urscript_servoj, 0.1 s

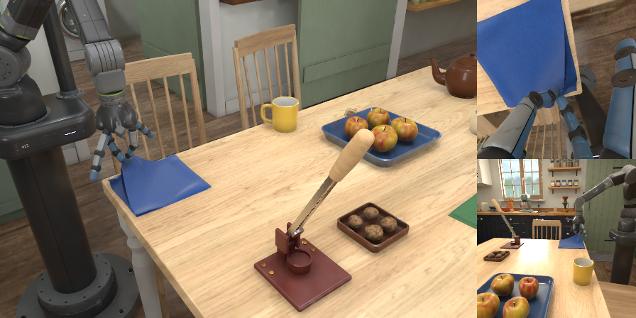R joints -64 34 -55 107 -146 -56 -36, 458 158 74, 0 0 -100, -87 -50 0, 0, tips 0 -6 149, 108 0 134, 0 10 149, -110 0 133. Camera 1381 -106 603, -72 47 -51, 56 82 -4
servoj([-1.1180, 0.6012, -0.9573, 1.8640, -2.5532, -0.9855, -0.6227])
rq_move(255)
set_thumb([0.000, -0.006, 0.149])
set_index([0.108, 0.000, 0.134])
set_middle([0.000, 0.010, 0.149])
set_ring([-0.110, 0.000, 0.133])

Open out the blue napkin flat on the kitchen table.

servoj([-1.1639, 0.5652, -0.9586, 1.8293, -2.6042, -1.0288, -0.6531])
set_thumb([0.000, 0.000, 0.146])
set_index([0.109, 0.000, 0.134])
set_middle([0.000, 0.002, 0.145])
set_ring([-0.111, 0.000, 0.132])
